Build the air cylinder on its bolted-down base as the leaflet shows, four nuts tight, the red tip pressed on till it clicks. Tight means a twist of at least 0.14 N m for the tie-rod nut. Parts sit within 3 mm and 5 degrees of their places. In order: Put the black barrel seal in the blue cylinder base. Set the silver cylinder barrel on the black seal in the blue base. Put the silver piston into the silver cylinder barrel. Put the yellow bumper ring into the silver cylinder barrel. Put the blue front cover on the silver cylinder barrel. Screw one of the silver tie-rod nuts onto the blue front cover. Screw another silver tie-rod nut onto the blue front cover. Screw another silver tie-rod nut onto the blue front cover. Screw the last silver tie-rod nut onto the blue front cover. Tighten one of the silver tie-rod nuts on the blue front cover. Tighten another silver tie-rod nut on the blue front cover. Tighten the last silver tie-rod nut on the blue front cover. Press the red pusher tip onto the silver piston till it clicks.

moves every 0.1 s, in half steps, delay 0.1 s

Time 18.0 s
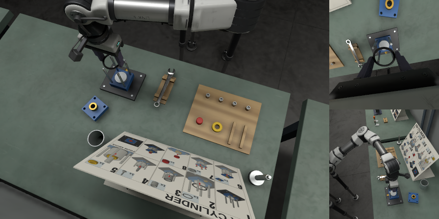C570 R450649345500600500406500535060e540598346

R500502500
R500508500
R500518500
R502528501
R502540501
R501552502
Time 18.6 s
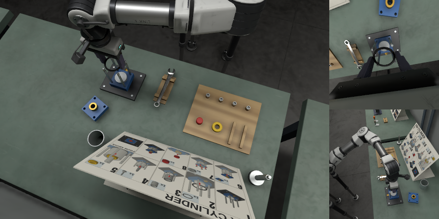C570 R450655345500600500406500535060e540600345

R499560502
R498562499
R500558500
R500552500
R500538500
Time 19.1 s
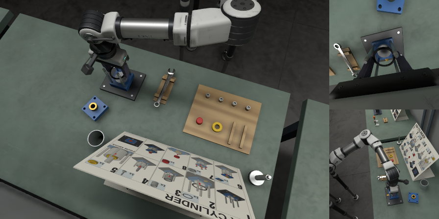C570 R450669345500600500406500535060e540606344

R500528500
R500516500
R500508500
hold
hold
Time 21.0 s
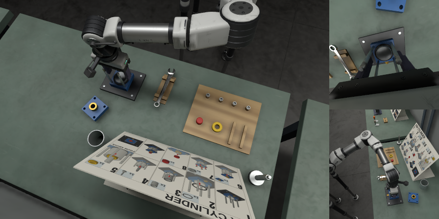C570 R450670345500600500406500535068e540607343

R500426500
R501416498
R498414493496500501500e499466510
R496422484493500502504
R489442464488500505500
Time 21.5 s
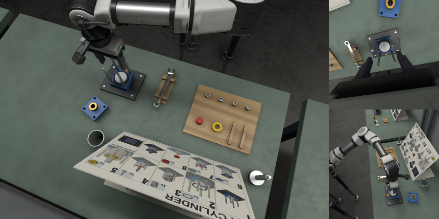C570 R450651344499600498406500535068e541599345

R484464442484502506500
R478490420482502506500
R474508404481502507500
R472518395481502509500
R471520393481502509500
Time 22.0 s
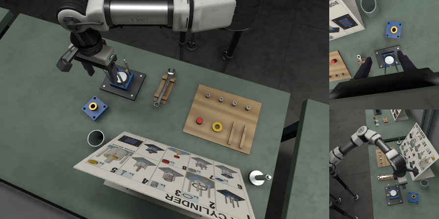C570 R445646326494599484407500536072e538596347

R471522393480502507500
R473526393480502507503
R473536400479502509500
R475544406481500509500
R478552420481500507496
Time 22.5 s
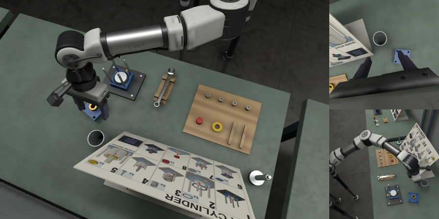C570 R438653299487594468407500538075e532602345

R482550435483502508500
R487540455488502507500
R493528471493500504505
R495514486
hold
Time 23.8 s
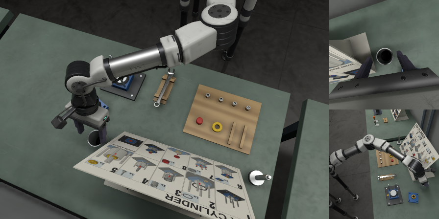C570 R434664286483589459408500538070e529611343

R498534493
R498532493
R498528493
R498522493
R499514498
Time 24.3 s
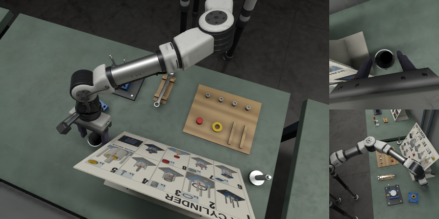C570 R434672284482589459408500539070e528614343

R498508499
hold
hold
R500500500498500499477
hold
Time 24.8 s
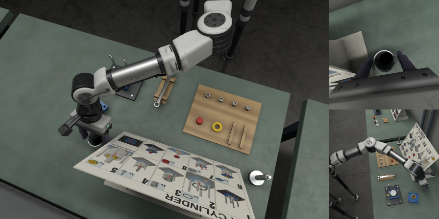C570 R434674283482589459408500539070e527615343

hold
hold
hold
hold
hold
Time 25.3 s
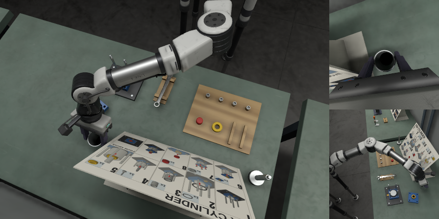C570 R434674283483589458408500539057e527615343

hold
R500492500
R501484502
R503470511
R507460527
R511448544
R517444560500498500500
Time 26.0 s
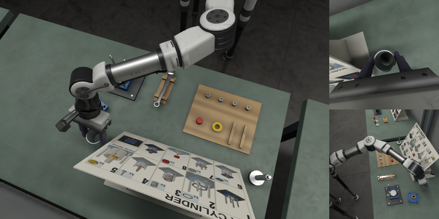C570 R435667287482589458408500539057e531610343

R520440572
R522440578
R522440580502498499500
R521440582e528462512
R521440582e526484505
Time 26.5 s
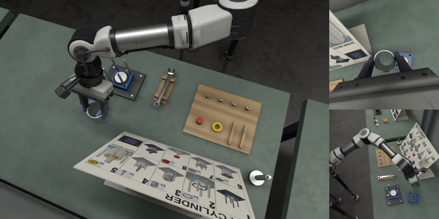C570 R439653304483589458408500538057e538600345

R521440582500498500500e522490504
R522440580e516502500
R522442580500498500500e512494503
R520452580e509484506
R521464578501498498500e508474510
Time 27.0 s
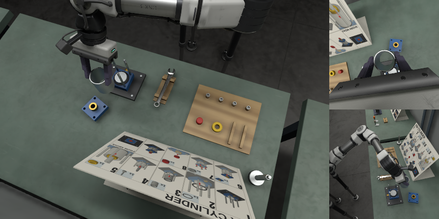C570 R445637327483589457407500537057e545596347

R519486569e506482508
R516502558500498500500e505490503
R512514540
R507516527
R503512513
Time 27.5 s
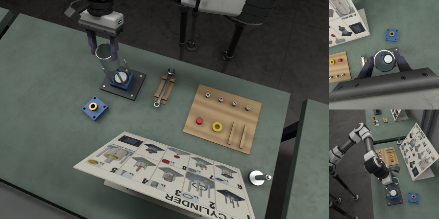C570 R449635342484589457407500535057e546594348

hold
hold
hold
R500502500
R500510500501498498500
R498522499
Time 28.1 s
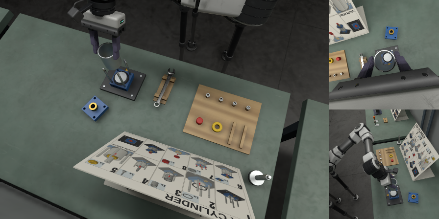C570 R449637343484589457406500535057e546594347

R498534499
R500548500
R500558500
R500564500502500501500
R500564500
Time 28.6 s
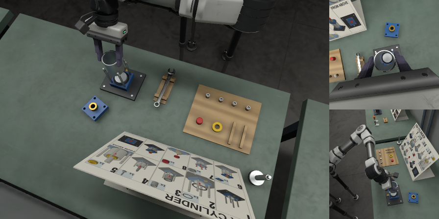C570 R449650343485589458406501535057e545599345

R502556501
R500548500
R500534500
R500526500
R500516500
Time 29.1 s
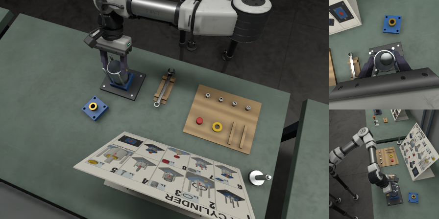C570 R449661343485589458406500535057e545604344

R499512502
R499506502
R500504500
hold
hold
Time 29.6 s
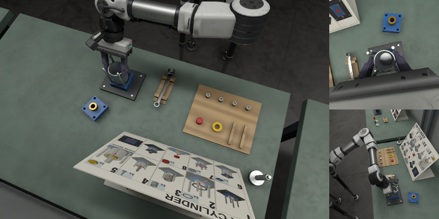C570 R449663343485589458406500535057e545605344

R500502500500500500519
hold
hold
hold
hold
hold
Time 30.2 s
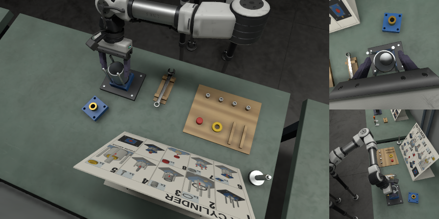C570 R449664343485589458406500535076e545605344

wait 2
R500490500
R502476501
R502456501
R502440499498500499496
R506430491498498501500
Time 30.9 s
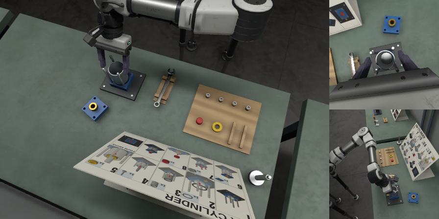C570 R449656343485589458406500535076e546601345

R517428482498496501492
R535444464498494501500
R551462448496492501494
R566482433496492501500e568508508
R574492425496492501496
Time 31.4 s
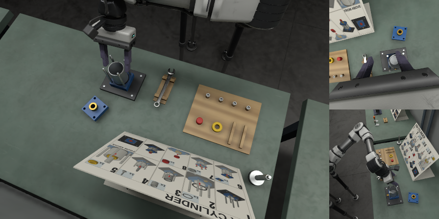C570 R459643333486588454405500530063e557597347

R579500422496492501500
R579500422494492500496
R577500421493494502500
R578500419494494500496
R579498420496492501500
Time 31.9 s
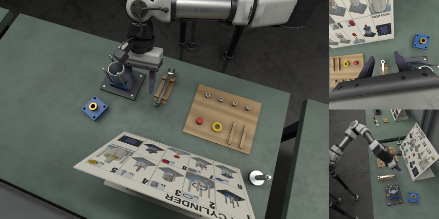C570 R477643314487586450403500524051e573601351

R579498422496492501500
R580500424493492502500
R584500427493492502500
R588500435496492501500
R593498440496492501500
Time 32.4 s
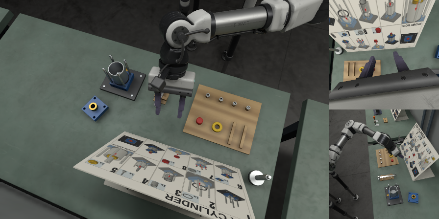C570 R501643293490583445401500517051e590606358

R597498447494492500500
R600498450494492500500
R602500453494492500500
R602500453494492500500
R601498455496492501500
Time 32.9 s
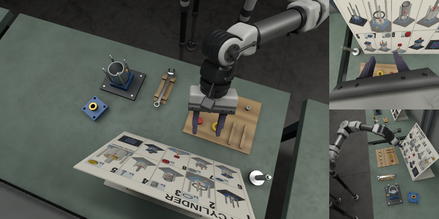C570 R524642281494580441401500511051e601609365

R601498455496492501500
R599502454494492500500
R597506454494492500500
R593518453494492500500
R585532454494492500500
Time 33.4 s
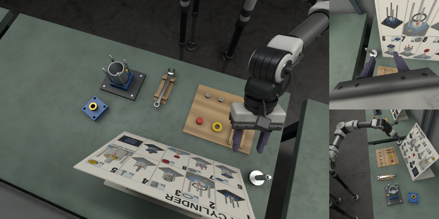C570 R550643269497577437400499504051e610613373

R571544459496494499500
R555548465496494499500
R538540475
R523526483498496501500
R512512493
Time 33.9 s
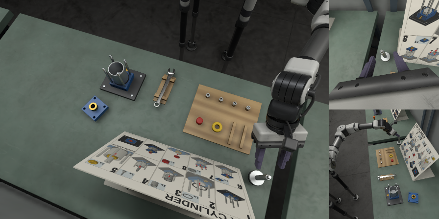C570 R566654260501575434400500499051e613622375

hold
hold
hold
R499504496
R500510492
R500522485
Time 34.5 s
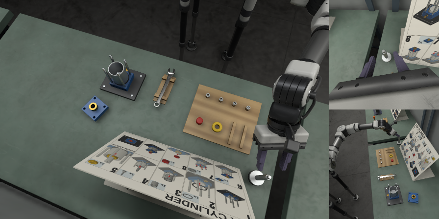C570 R566655260501575434400499498051e613622375

R501530482498502499500
R502534478
R502534478
R499530481
R500524485
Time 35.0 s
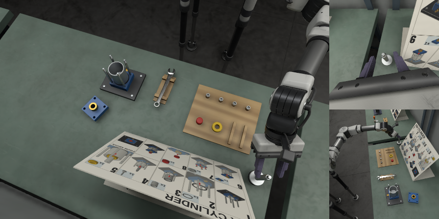C570 R566662255500575434400500499051e611626372

R501514490
R502508494
hold
hold
R498500499500500500460
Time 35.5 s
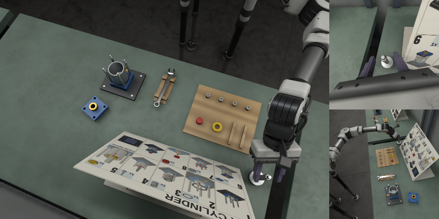C570 R566666253501575433400500499051e610628371

R498500499500500500460
R500500500501500498460
hold
R500500500500500500466
hold
hold
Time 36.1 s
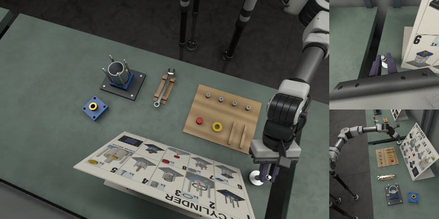C570 R566666253501575434400500499015e610628371

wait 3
R500492500
R500482500
R500460500
R498438501500502500500
R495418505500504500500
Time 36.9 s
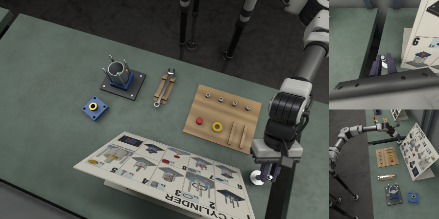C570 R566663252501575434400500499015e609626371

R487410509500506500500
R471420521498508499500
R455438536498508499500
R437460551500506500500
R421474562500506500500
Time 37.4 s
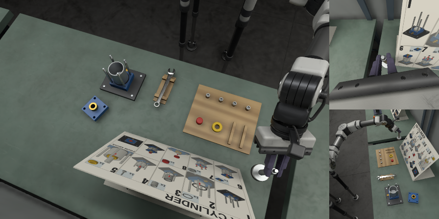C570 R561643257497575434400500504015e609617371

R411484569500508500500
R410486571500508500500
R412486572500508500500
R410486571500508500500
R410486571500508500500
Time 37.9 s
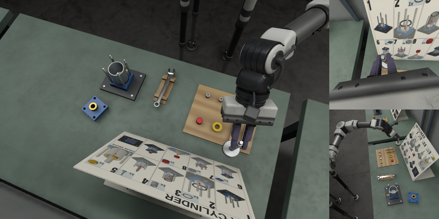C570 R537638276493575434401500511015e608610372

R409486571500506500500
R411486569500506500500
R411486569500508500500
R411488569500508500500
R410486571500508500500
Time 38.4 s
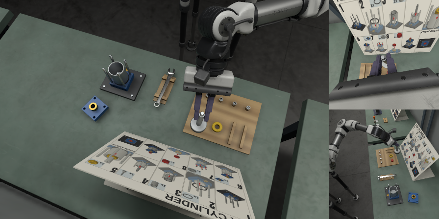C570 R513634294489575434402500518015e601604367

R410486571500508500500
R412486572500508500500
R413486570500506500500
R411484569500506500500
R411484569500508500500e425500455
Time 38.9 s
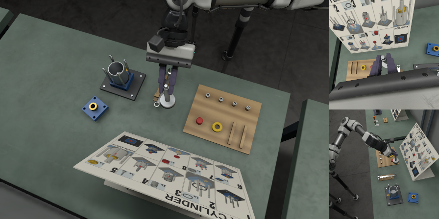C570 R490631312485575435403500524015e587596360

R410486571499508502500e421508454
R410488571501508502500e414492465
R411484569500508500500e413472477
R411484569500508500500e406474481
R413490568500508500500e401502474
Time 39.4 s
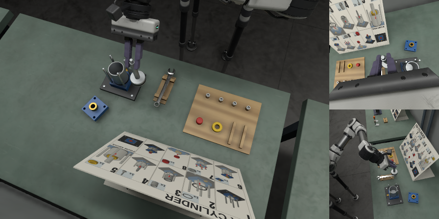C570 R467627330480575437405500530015e565593351

R424496560499506502500e407512477
R437502551499506502500
R455506536
R473506524
R489504510500502500500
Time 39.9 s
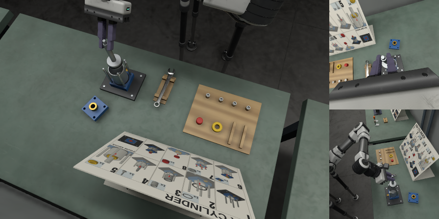C570 R451627343477575438406500535015e549594348

R497500503
hold
hold
R500504500
R500508500
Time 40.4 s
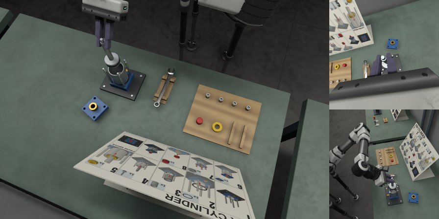C570 R449628344476575438406500535015e547594348

R498516499
R498522499
R500530500
R500530500
R500526500
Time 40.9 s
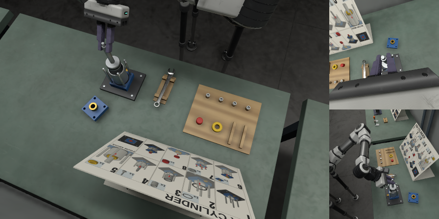C570 R449634344476575438406500535015e547596347

R499522502
R499520502
R499520502
R500524500
R500530500
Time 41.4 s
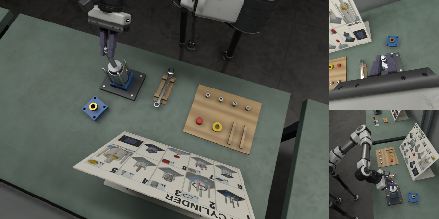C570 R449640344476575438406500535015e547599346

R500538500
R502542501
R502540501
R499536502
R499528502
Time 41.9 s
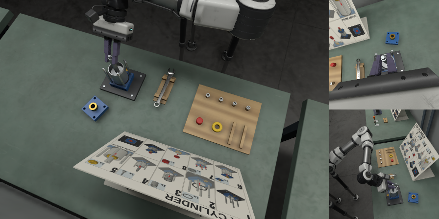C570 R449649344476575438406500535015e546602345

R500518500
R500510500
R500506500
hold
hold
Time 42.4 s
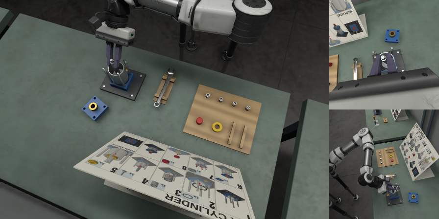C570 R449654344476575438406500535015e546605344

R500502500500500500517
hold
hold
hold
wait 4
R500490500
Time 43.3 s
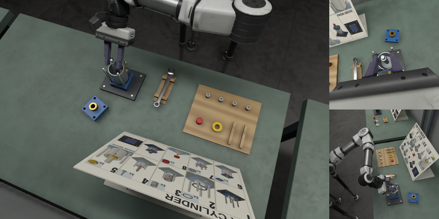C570 R449654344476575438406500535032e545605344

R502476501
R502456501500498500500
R505442497500498500503
R515440492500498500500
R531452484501496498505
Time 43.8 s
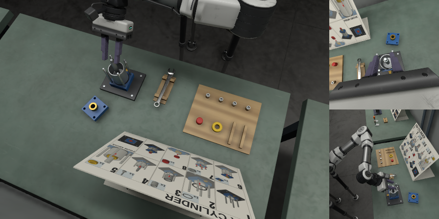C570 R450644344477575438406500535032e546601345

R553478473502494499500
R572502463502494501500
R586524457502494501500
R592534452500494500505
R594538451501494498500
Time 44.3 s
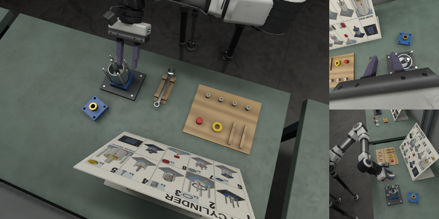C570 R466643335480576438405499530042e563601347

R594538451502494499500
R595538453502494499500
R595538453502494501504
R593536453500494500500
R594536451501494498503
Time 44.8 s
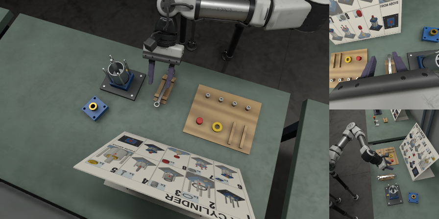C570 R491653323483576438403499525046e589611356

R593536453502494499500
R593538453502494501500
R594538451500494500500
R596538451500494500503
R593538453502494499500
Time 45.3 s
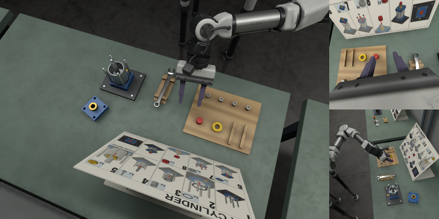C570 R518663309487577437402499520052e612622373

R591540454502494499500
R579540459500494500500
R567538466500494500500
R546530477
R529520485
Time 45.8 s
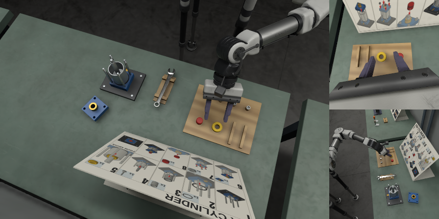C570 R537673299490578438401500515052e619629384

R514512495500498500500
hold
R498500499
hold
hold
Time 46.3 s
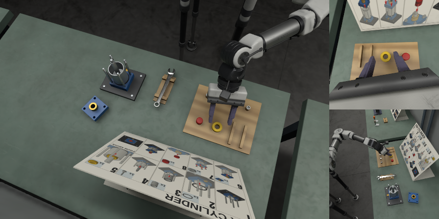C570 R538675298491578438401500514052e620630385

hold
R501504498
R499510498
R497518495
R498524491
R499528489500502500500
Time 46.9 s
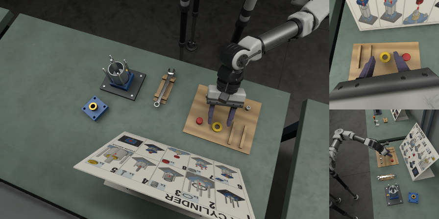C570 R538678297491578438401500514052e619632384

R498528491
R498522493
R500518494e495504495
R499512496e495500495
R501506498
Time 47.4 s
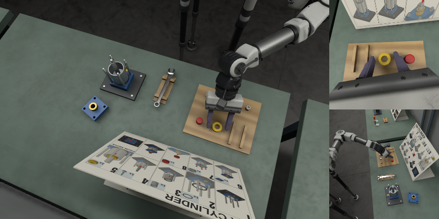C570 R538683296490578438401500515052e618634383

R500504500
hold
hold
R500500500500500500476
hold
hold
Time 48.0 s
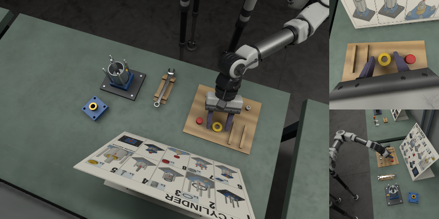C570 R538684295490578438401500515050e618634383

hold
hold
hold
R500500500500500500493
hold
R500500500500500500504
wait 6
R500492500
R498482499
R496466501
